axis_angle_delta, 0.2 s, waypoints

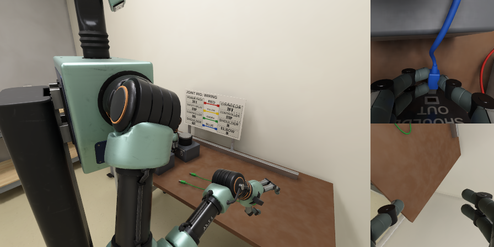R 469 -310 234, 78 -14 -61, 60 -11 79, 80, tips 0 -48 146, 12 48 147, -12 48 146. L 530 419 60, -9 7 -99, -10 99 8, 9, tips 0 15 146, 12 -11 145, -12 -11 145. Base. Camera -53 -521 717, 56 74 -38, 81 -59 2

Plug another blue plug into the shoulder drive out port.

right position: 0.0 0.0 0.0; gripper: 8.0; thumb: 0.0 0.0 0.0; index: 0.0 0.0 0.0; middle: 0.0 0.0 0.0
left position: 0.3 0.0 0.4; rotation: 0.03 -0.98 0.19 5.3; gripper: 0.0; thumb: 0.0 -2.9 -1.6; index: 0.0 2.0 -1.0; middle: 0.0 2.1 -1.1
base: 0.0 0.0 0.0
